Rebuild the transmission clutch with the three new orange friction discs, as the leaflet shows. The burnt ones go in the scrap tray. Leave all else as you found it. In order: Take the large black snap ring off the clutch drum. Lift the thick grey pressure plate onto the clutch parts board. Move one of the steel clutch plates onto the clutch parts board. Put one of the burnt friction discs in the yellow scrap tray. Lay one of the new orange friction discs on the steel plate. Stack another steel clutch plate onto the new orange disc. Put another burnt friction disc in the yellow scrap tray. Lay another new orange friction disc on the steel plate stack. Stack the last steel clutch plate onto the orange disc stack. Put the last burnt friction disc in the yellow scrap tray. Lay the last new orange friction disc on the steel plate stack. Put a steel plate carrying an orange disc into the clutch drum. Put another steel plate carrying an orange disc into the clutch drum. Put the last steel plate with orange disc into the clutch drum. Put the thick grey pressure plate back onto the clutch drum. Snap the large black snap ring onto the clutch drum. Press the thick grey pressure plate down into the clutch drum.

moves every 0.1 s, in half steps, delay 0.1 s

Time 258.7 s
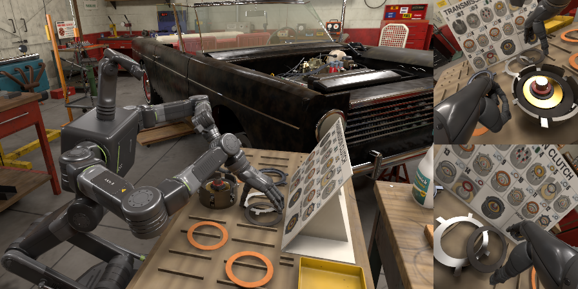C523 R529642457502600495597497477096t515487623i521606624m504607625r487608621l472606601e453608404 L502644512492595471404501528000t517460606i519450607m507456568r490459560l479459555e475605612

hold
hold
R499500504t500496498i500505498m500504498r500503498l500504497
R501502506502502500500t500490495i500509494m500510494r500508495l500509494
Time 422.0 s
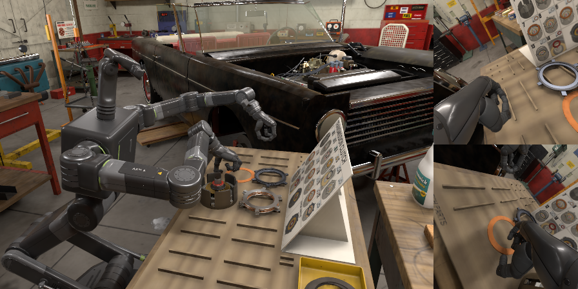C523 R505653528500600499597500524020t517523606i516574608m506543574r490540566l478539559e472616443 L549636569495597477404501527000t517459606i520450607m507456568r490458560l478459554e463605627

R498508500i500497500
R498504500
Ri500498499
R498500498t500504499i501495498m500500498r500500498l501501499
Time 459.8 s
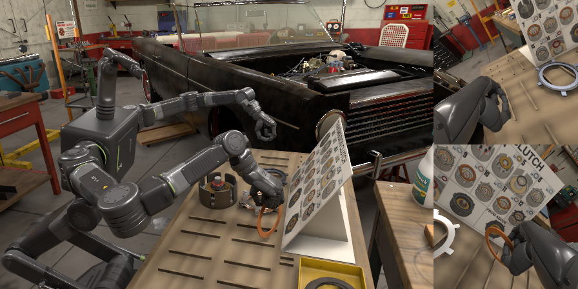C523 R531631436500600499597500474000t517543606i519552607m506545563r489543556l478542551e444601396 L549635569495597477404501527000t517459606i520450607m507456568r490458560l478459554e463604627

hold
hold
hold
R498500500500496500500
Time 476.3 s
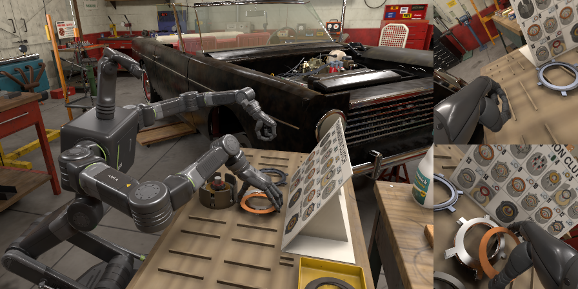C523 R530645467502600497599498484096t515481620i521612621m504611624r488607622l472601604e456607408 L549636569495597477404501527000t517459606i520450607m507456568r490458560l478459554e463604627

R506498534
R506498536
R506500534
R505502530
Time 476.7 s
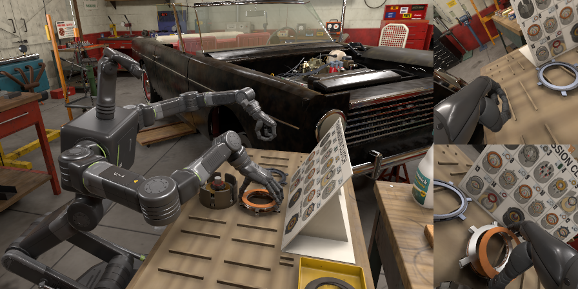C523 R532646475502600497599498484096t515481620i521612621m504611624r488607622l472601604e460607414 L549636569495597477404501527000t517459606i520450607m507456568r490458560l478459554e463604627

R501502521
R499502514
R499504506
R498506500
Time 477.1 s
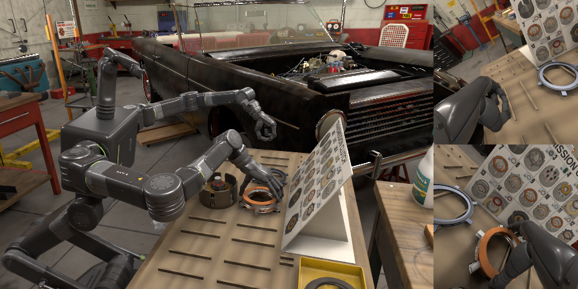C523 R532647479502600497599498484096t515481620i521612621m504611624r488607622l472601604e462607417 L549636569495597477404501527000t517459606i520450607m507456568r490458560l478459554e463604627

R498504498
hold
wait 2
R498498498
R498500498502498498500
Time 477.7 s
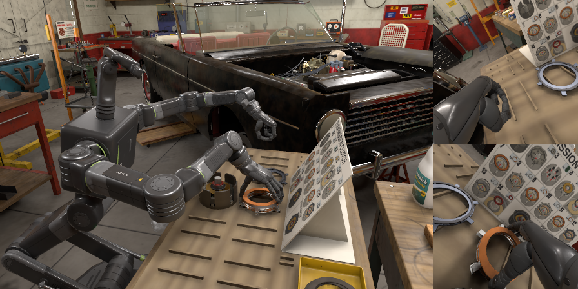C523 R532648479502600497599498484096t515481620i521612621m504611624r488607622l472601604e462608418 L549636569495597477404501527000t517459606i520450607m507456568r490458560l478459554e463604627

R497502497
R497502497504500499500
R498502498
R498502498504500501500
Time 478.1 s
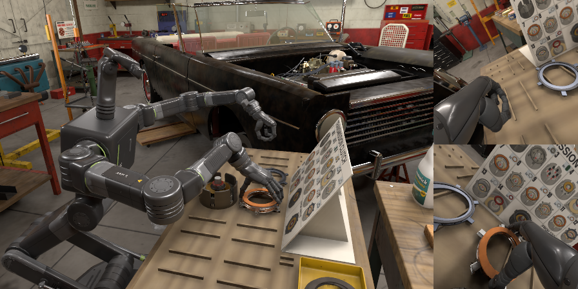C523 R532648479503600499599497485096t515481620i521612621m504611624r488607622l472601604e462608417 L549636569495597477404501527000t517459606i520450607m507456568r490458560l478459554e463604627

hold
R498502498502500500500
hold
hold
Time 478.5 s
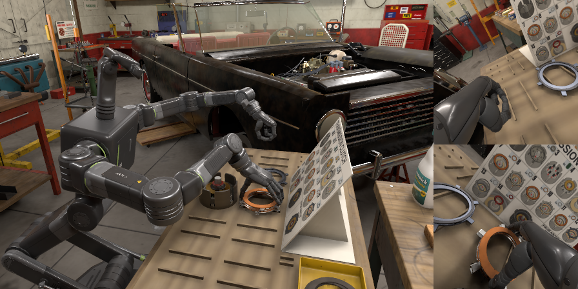C523 R533649479503600501599498485096t515481620i521613621m504611624r488607622l472601604e462609416 L549636569495597477404501527000t517459606i520450607m507456568r490458560l478459554e463604627

hold
Rt499503501i499497502m500497501r500499500
Rt500499500i500499500m500499500r500499500
Rt500499499i500501499m500501499r500501500l500501500
Rt500499499i500505498m500502499r500502499l500502499
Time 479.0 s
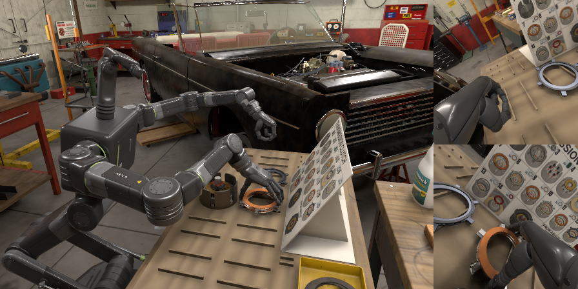C523 R533649479502600501599498485096t515479619i521612621m504612624r488607621l472601604e462609416 L549636569495597477404501527000t517459606i520450607m507456568r490458560l478459554e463604627

Rt500499498i500507496m500503498r500503498
Rt500498498i500505497m500503498r500503498l500503498
Rt501494495i500509493m500508494r500511493l501506496
Rt498496498i500508494m500506495r500509495l500511492
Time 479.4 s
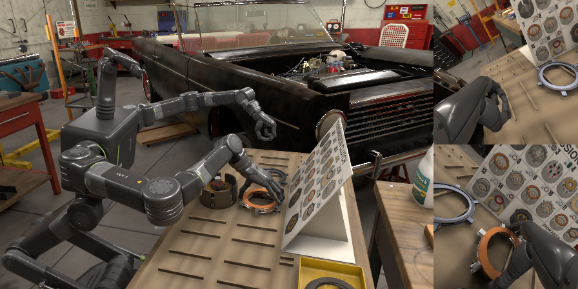C523 R532649479502600501599498485096t515477617i521615620m504615622r487611619l472603603e462609416 L549636569495597477404501527000t517459606i520450607m507456568r490458560l478459554e463604627

Rt499499500i500505496m500503497r500507496
Ri500498500l500507495
Rm500499500l500504497
Ri500497501l499504496
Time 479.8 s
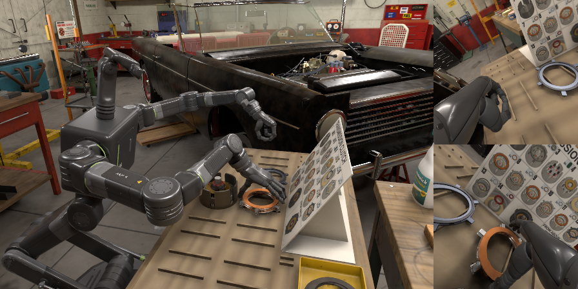C523 R533649479502600501599498485096t515475616i521620616m504620618r487619614l473612596e462609416 L549636569495597477404501527000t517459606i520450607m507456568r490458560l478459554e463604627

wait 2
R498494500 L495498493
R498490500 L495498487
R497484497 L491496475
R497480495 L489496467
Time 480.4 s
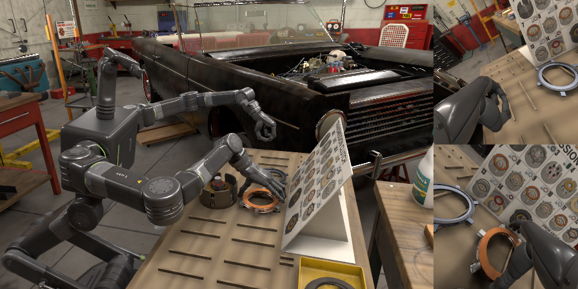C523 R533648479502600501599498485096t515475616i521619616m504619618r487620614l472613596e462609416 L548636568495597477404501527000t517459606i520450607m507456568r490458560l478459554e463604627

R497476493502500498500 L486496454
R496476491504502499500 L486500445
R493482484506502499500 L485504433
R491488475508504500500 L484508425498500500500
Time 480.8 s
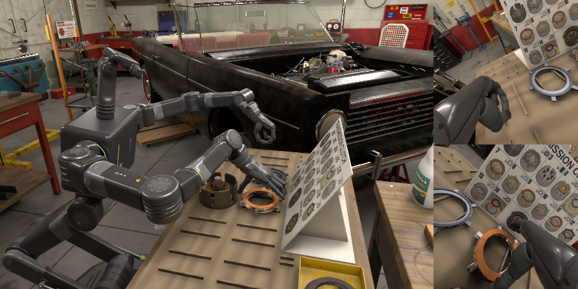C523 R532644479503600502599498484096t515475616i521619616m504619618r487620614l472613596e461607415 L546636559495597477404501527000t517459606i520450607m507456568r490458560l478459554e465604625

R489496467511506498500 L485508414496502501500
R486500462513506497500 L487508413e532498460
R485500460513506497500 L488508409498502502500
R485500458513506499500 L488508407
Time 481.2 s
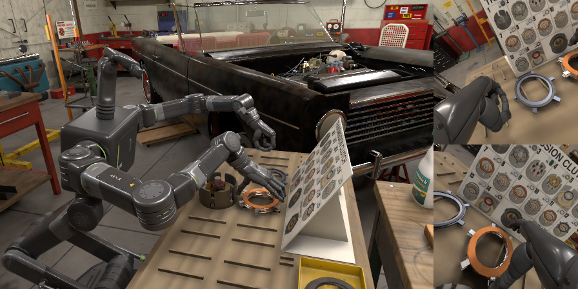C523 R531643473504599509598498481096t515475616i521619616m504619618r487620614l472613596e457608409 L544638543494597475404501528000t517459606i520450607m507456568r490458560l478459554e470605618

R487500460515506499500 L488508407496502499500
R485502458515506499500 L488510407496502501500
R485500460513506497500 L486510409496502501500e529500443
R487500460513506497500 L486510411
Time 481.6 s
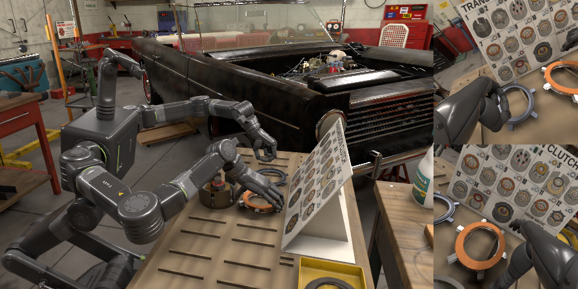C523 R528644465506598519597499476096t515475616i521619616m504619618r487620614l472613596e450611401 L542640524493596473404501529000t517459606i520450607m507456568r490458560l478459554e477605608

R486498462513504499500 L487510415496500499500
R487500466513504499500 L489510424
R491500477508504500500 L490506444
R494498488504502499500 L494502466498502500500
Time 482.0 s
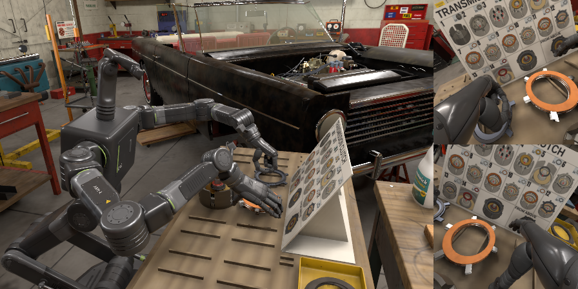C523 R526644457508596527596500473096t515475616i521619616m504619618r487620614l472613596e442612395 L539643506493595471404501529000t517459606i520450607m507456568r490458560l478459554e482606596

R497498495 L497500487
hold
L498498502
hold
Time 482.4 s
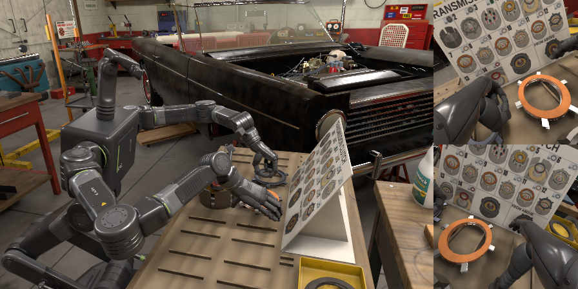C523 R525644455509595529596500472096t515475616i521619616m504619618r487620614l472613596e440613393 L539643501492595471405502530000t517459606i520450607m507456568r490458560l478459554e483606593

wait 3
R497496503 L499498506
hold
hold
R500498502
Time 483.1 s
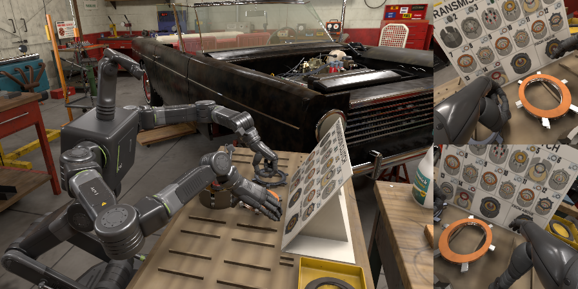C523 R525644456509595529596500472096t515475616i521619616m504619618r487620614l472613596e441613393 L539643502492595471405502530000t517459606i520450607m507456568r490458560l478459554e483607593

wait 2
Rt501501500i500499501m500499500
Rt500503502i498496503m500483503r500492503
Rt501507505i496492506m500447492r500459503l501481509
Rt501510506i495489506m501433470r501428477l504444505
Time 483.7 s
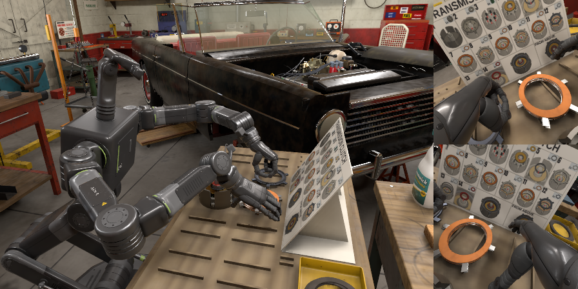C523 R525644456509595529596500472096t515477617i520617618m504607620r487613616l472613596e441613393 L539643502492595470405502530000t517459606i520450607m507456568r490458560l478459554e483607593

Rt502510505i497490505m502450457r502436452l507429477
Rt499506502i498494502l505452455
Rt499503501m501495488l503484464
Rm501498495r501499492l500499483
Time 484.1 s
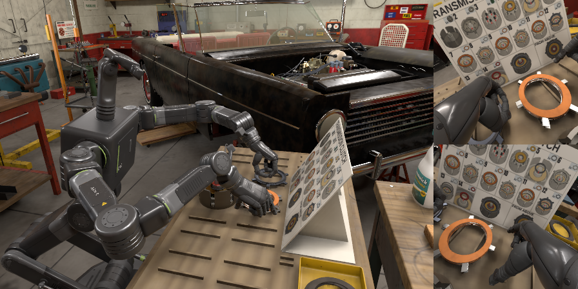C523 R525644456509595529596500472073t516487623i515605624m506545578r489540572l479538569e441613393 L539643502492595470405502530000t517459606i520450607m507456568r490458560l478459554e483607593

Rr501500495
Rl500500498
Rt500505501i500488502m500500499l501500499 Lt501494497i501505497m499501501r500500501l500501501
R498498502502502500500t500510502i500483500 L498500502t502488493i502510493m499501500r499500500
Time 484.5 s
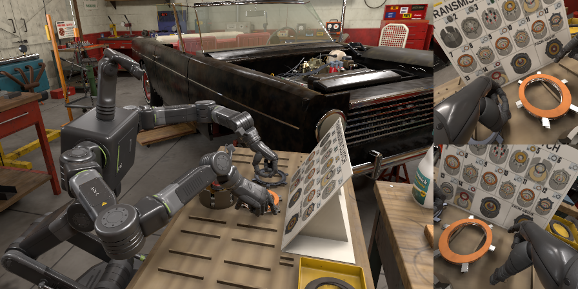C523 R525644456509595529596500472071t515488623i515605624m506543575r490540567l478539560e441613393 L539643502492595470405502530000t517459606i520450607m507456568r490458560l478459554e483607593

R497502503t500512501i500484495 L498504502t503482488i503515488m500500498r500500498l500500499
R499506504t500511499i500487487 L498508500500500502500t503485490i502513490
R499508504t500510494i501488485 L498508500498500502500t502488493i502510493m500499498r500499498l500499498
R499508504500500498500t499511487i501490489 L498510500t502491494i501508494
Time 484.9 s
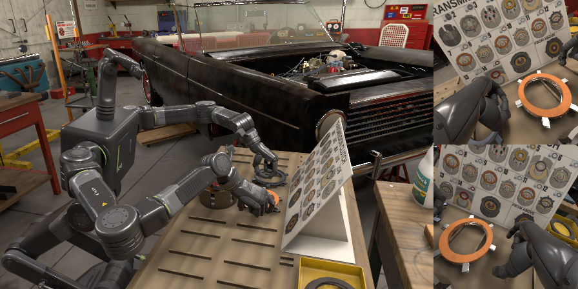C523 R525645456508595530596500471048t515501624i515584618m506543574r490540566l479539560e441613394 L539644502492595470405501530000t517457606i520451607m506456566r490458559l478460554e483607593

R499508504t500511484i501490495 L498510500m500500501r500500501l501500500
R499508504502500498500t501510488i501491499 L497508497i501508495
R499510504t502512494i502488500 L497508497498500500500t502490494i501508494l500500501
R500510502t501511498i501488500 L496510499
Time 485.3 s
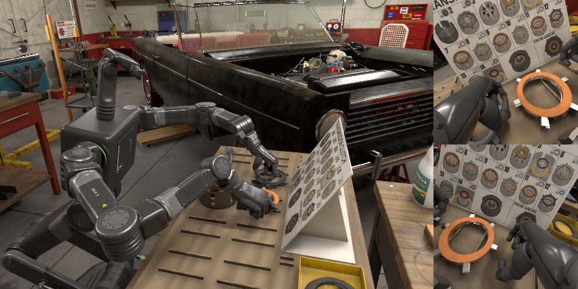C523 R526648457509595531596500471024t516517608i517569608m506543574r490540566l479539560e440615393 L539647501492595469405501530000t517457606i520451607m506456567r490458559l479460553e483609593

R499510504t501511499i500495500 L498510502t502491495i501508495e498502500
R501508506i501495500 L498508500498500502500
R499508506502500498500t501506500 L498506500t502492495i501507495
R499512504t500507500 L496510499t502495497i501504497m500500501r500500501
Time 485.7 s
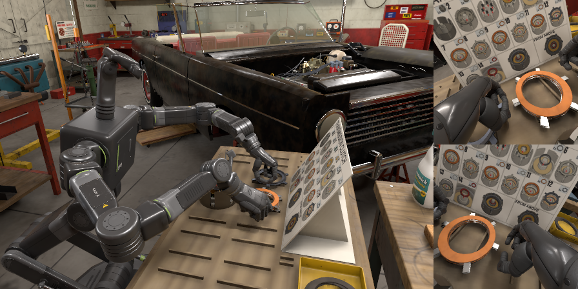C523 R526650457509595531596500471007t517530606i518559608m506543574r490540566l479539560e440615394 L538649501491594468405501530000t517457606i520451607m507456567r490458559l479459554e482609593

R500510502t500499499i500497499r500500499 L498508500r500501501l500501501
Rt500504497i501492496m500500498r500500498l500501498 L498504500t501493496i500506496
R499502504t500501500i499500500m500501500r499500500l500501500 L498502500498498500500t501492495i500507495
Rt500502501i499502501m500500501r500500501
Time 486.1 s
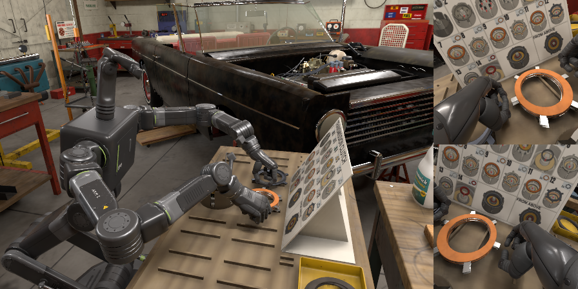C523 R526652458510594532596500471000t517534605i519553606m506543573r490540565l479539559e440617394 L538651500491594468405501530000t517457606i520451607m507456568r490459560l479460555e482611593

R498498502t500501501i499503502m500500501r500500501l500500501 Lt502493496i501506496
Rt501504498i501495498m500500499r500500498l500500499
Rt500502500i500501500m499500500r500500499l500499500
Rm500500501r500500501 Lt502494496i501505496
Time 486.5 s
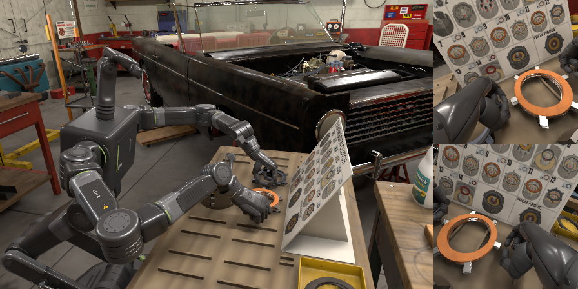C523 R526652458510594532596500471000t518537605i519554607m506544574r490540565l479539559e440617394 L538651500491594467404501529000t517457606i519451607m507456568r490459560l479460555e482611593

Rm500500501r500500501
Lt502493496i501506496
Lt502492495i501507495
Li501507495
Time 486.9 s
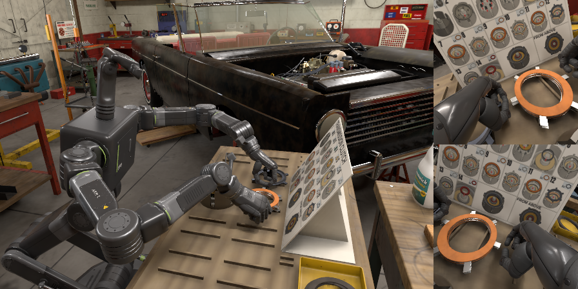C523 R526652458510594532596500471000t518537606i519557608m506544575r490540566l479539560e440617394 L538651500491594467404501529000t518457606i521451607m507456568r490459560l479460555e482611593

Lt501493495i499506496
hold
hold
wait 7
Rt500505500i500496500 L498500500t502494496i501505496
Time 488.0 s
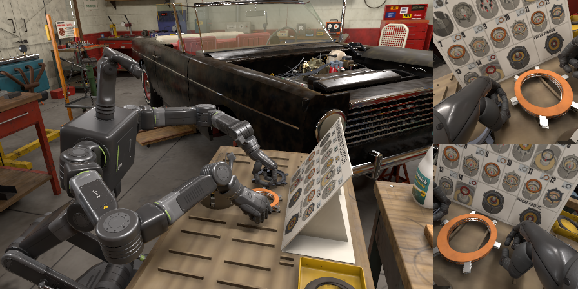C523 R526652458510594532596500471000t518537606i519557608m506544575r490540566l479539560e440617394 L538651500491594467404501529000t517457606i520451607m507456568r490459560l479460555e482611593

R498500502 Lt501496498i500503498
R499500504i500495500 L498502498t501497498
R499502504t500500499i500499500 L498504498i499502498
Rt500501499i500498499m500500498r500501498l500501498 L497504497t502498499i500502499m500501501
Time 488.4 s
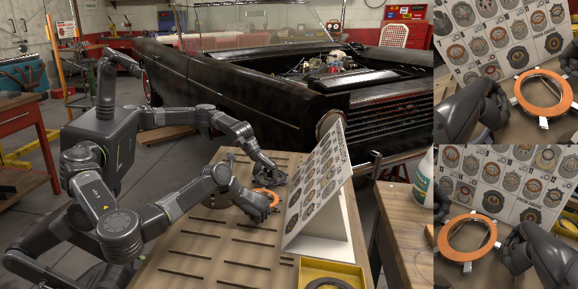C523 R526652458510594532596500471000t517541606i519554608m506543574r490540566l479539560e440617394 L538652500491594467404501529000t516458606i520450607m507456568r490459560l479460555e482611593

R499500504t500502499i500498499m500500497r500500497l501500497 L496502499r500500501
R499500504m500500497r500500497l501500497 L497500497t501498499l500500501
R499500506i500498499m500500497r500500497l500501498 L497500497t501499499i500501499m500500501r500500501
Rm500500497 Lm500500502r500500501
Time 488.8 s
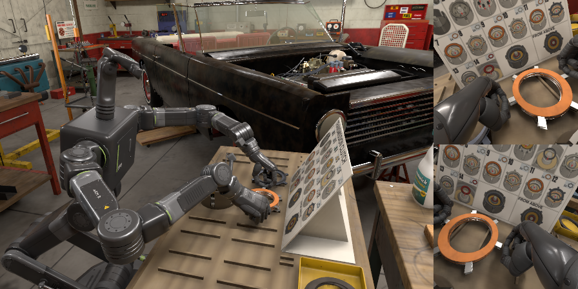C523 R526653458510594532596500471000t517541606i519553608m506544571r490540563l479539557e441617394 L538653499491594467404501529000t516458606i520450608m507457569r490459561l479460555e482612592

R499498506r500501498l500501499 L497498497r500500502l500500501
R501496506 L497498497r500500501
R501496506m500500499 L497498495t501498499
R501496506 L497498495t501498499m500500499r500500499
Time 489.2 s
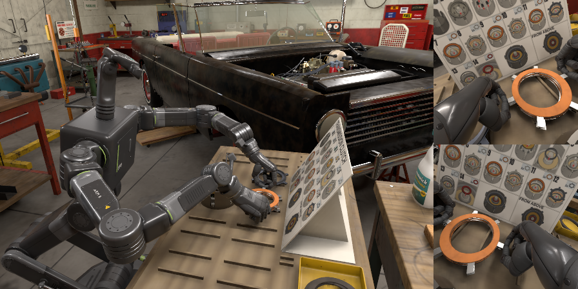C523 R527653459510594532596500471000t517541606i519553608m506544569r490541561l479540555e441617395 L538653498491594467404501529000t517458606i520450607m507457570r490459563l478460556e483612592

R498498508 L495498495l501500499
R500498508 L495498495m500500498r500500498
L495496493500502500500
hold
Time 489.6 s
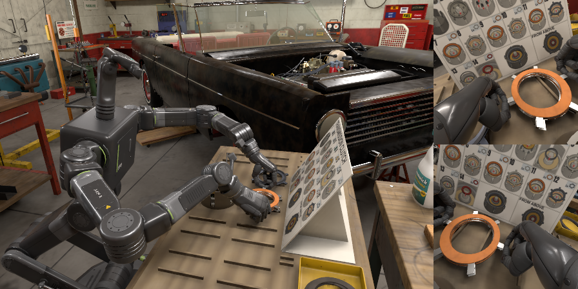C523 R527653459510594532596500471000t517542606i519552607m507544568r490541561l479540555e441617395 L538653498492594467404501529000t517458606i519450607m507457569r490459562l479460556e483612591

Ll500499499
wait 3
R498496508 L495494495
R498494508
R498492508 L495492495
R498490510 L495490495
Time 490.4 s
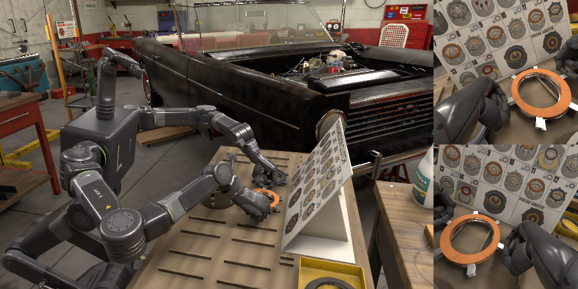C523 R527653459510594532596500471000t517542606i519552607m507544568r490541561l479540555e441617395 L538653498491594468404501529000t517458606i519450607m507457569r490459561l479459555e483612591

R498490510 L495488497
R498488510 L495488495
R498488508 L495490495
R498488508 L495490495
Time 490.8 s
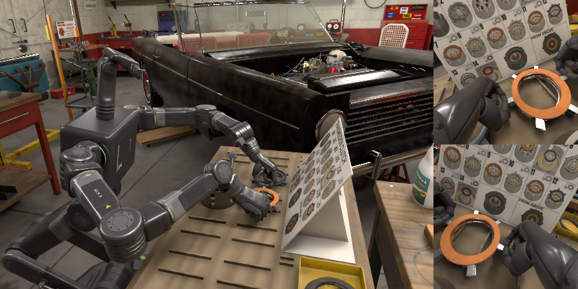C523 R527652459510594532596500471000t516542606i519552607m507544568r490541561l479540555e442617395 L538652498491594468404501529000t517458606i519450607m507457569r490459561l479459555e483611591

R498488508 L495490497
R498488508 L497488497
L497490497
hold
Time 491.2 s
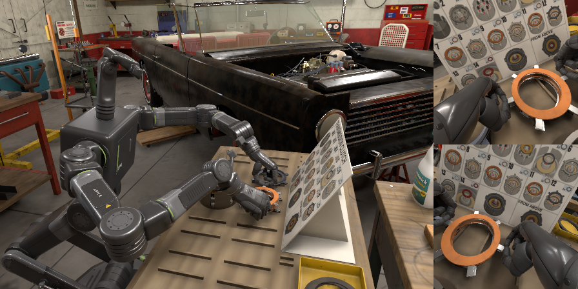C523 R527650460510594532596500471000t515541606i519552607m507544568r490541561l479540555e442616395 L538651498491594467404501529000t517458606i519450607m507457569r490459561l479459555e483611591

hold
R498494508 L495494497
R498492508502498500500 L495492497500500500500
R500488508 L495488497500500502500
R501484506502498502500 L495486497500500502500
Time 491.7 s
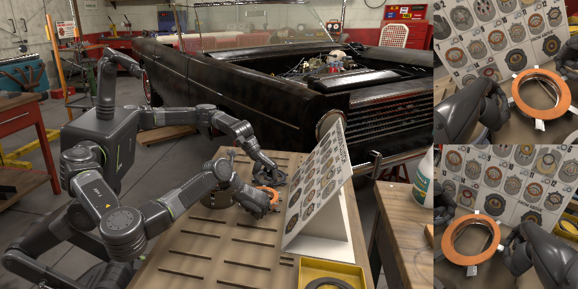C523 R527650460509594533596501471000t515541606i519552607m507544568r490541561l479540555e442616395 L538650498491594468404501529000t517458606i519450607m507457569r490459561l479459555e483610591

R500482508 L494484499502498502500
R498480508501496504500 L492482498502498502500
R498478508 L492476498501498504500
R498474508502498502500 L490474498
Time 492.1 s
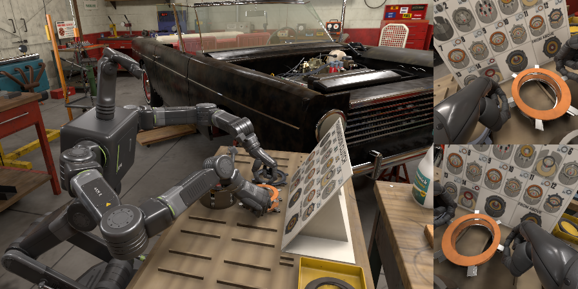C523 R527647460506594533596503473000t515541606i519552607m507544568r490541561l479540555e442615395 L537648498489594468404499528000t517458606i519450607m507457569r490459561l479459555e483609591

R496476507502498502500 L490474498500500502500
R494474507 L490474498500500502500e503482497
R492472508500498502500 L490472498502500502500
R492472508500498502500 L488472499502500502500
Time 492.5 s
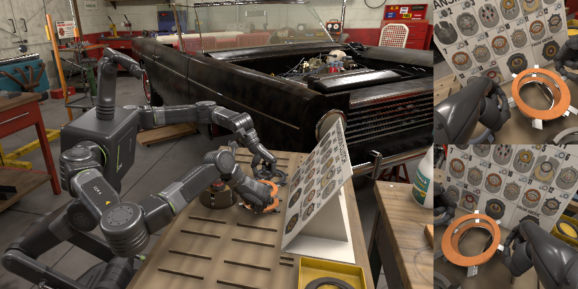C523 R526643460505594534596505474000t515541606i519552607m507544568r490541561l479540555e443613395 L536643498488594468404497527000t517458606i519450607m507457569r490459561l479459555e483607591

R492472506501496504500 L488472499502498502500
R494472507 L488472499499498504500
R494474507502498502500 L488474497
R496478507 L490478498500500502500
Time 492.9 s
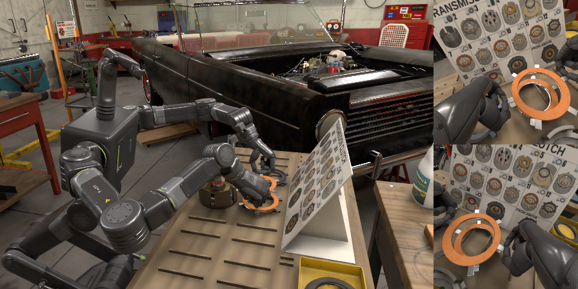C523 R525639460502594534597507475000t515541606i519552607m507544568r490541561l479540555e444611396 L535638499486594468403494525000t517458606i519450607m507457569r490459561l479459555e483603590

R496482507 L492482498
R498486508500498500500 L492486498
R498490508
L495494497
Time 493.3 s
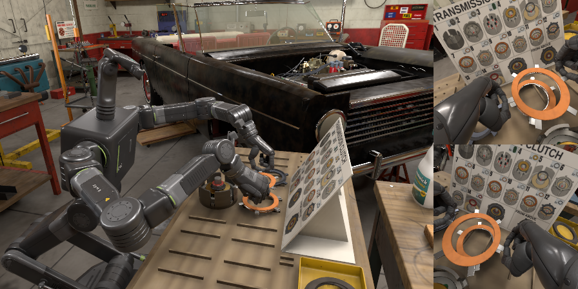C523 R524636460501594535597508476000t515541606i519552607m507544568r490541561l479540555e444610396 L534636499486594469403494525000t517458606i519450607m507457569r490459561l479459555e483602591

R498494508500500500500
hold
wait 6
R496496507 L494496499
R494494507 L492494498502500502500
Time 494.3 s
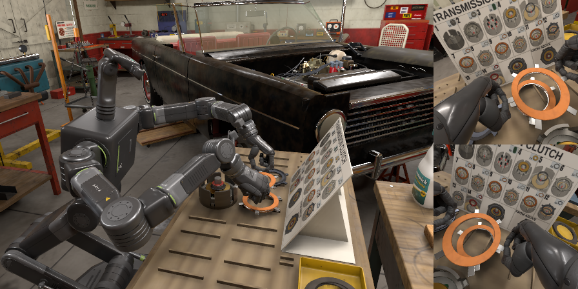C523 R524636460501594535597508476000t515541606i519552607m507544568r490541561l479540555e444610396 L534636499486594469403494525000t517458606i519450607m507457569r490459561l479459555e483602591

R492492508502500502500 L490492500
R490490510 L488490499
R487490511502500502500 L485490501500502502500
R485488513502500502500 L484488500501502504500
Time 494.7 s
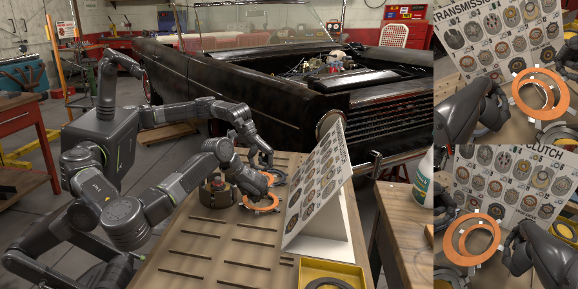C523 R523635461500594535596510475000t515541606i519552607m507544568r490541561l479540555e444609396 L532635499484594469403492525000t517458606i519450607m507457569r490459561l479459555e483601591

R485488513 L481488502
R483488512501500504500 L479488501502502502500
R478490514 L475490502
R474492515 L472492506502502502500
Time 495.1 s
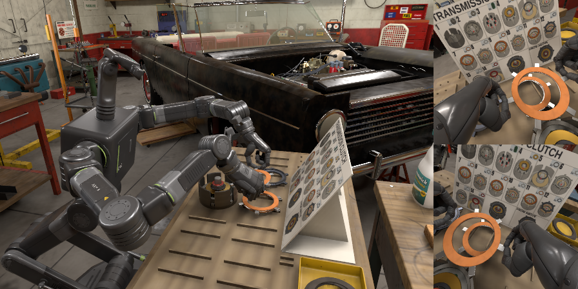C523 R520634462497593536596512475000t514541606i519552607m507544568r490541561l479540555e444609395 L529634500482594470404489525000t517458606i519450607m507457569r490459561l479459555e483601592

R470494516500498502500 L468492507501500504500
R469494518e497492497 L468492507
R469494518502500502500 L466494506500502502500
R467494517502500502500 L465494508500502502500
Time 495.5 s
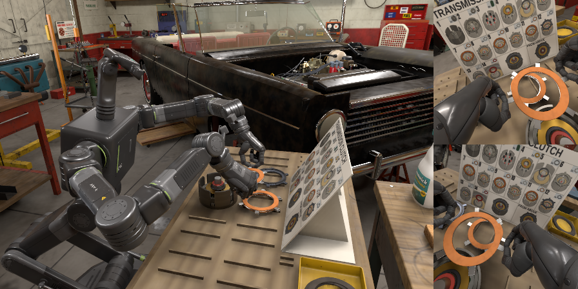C523 R514634464496593536596513475000t514541606i519552607m507544568r490541561l479540555e442608394 L524633502480594471404487525000t517458606i519450607m507457569r490459561l479459555e482600595

R467496517 L465496508e495492513
R469496518502500502500 L467496509502500502500
R467496517 L465494508
R467496517 L465496508500502502500
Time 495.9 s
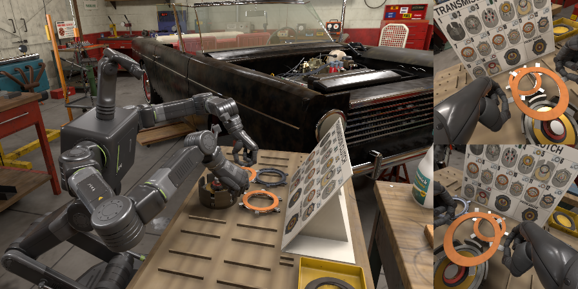C523 R508633466495593537596515475000t514541606i519552607m507544568r490541561l479540555e441607393 L518633504479593471404486525000t517458606i519450607m507457569r490459561l479459555e481599598

R466496515500498502500 L465496508
R466496515 L465498508
R468496515 L465498508
R468496515 L465498508
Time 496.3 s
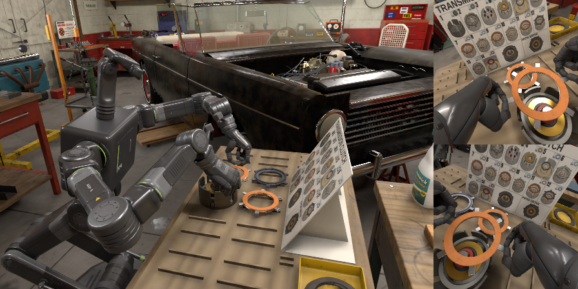C523 R502633468494593537596516475000t514541606i519552607m507544568r490541561l479540555e439607392 L512633507478593471404486526000t517458606i519450607m507457569r490459561l479459555e479599602

R468496515 L465498508
R466496515 L465498508
R468498515 L465500508
R472498514 L469500509
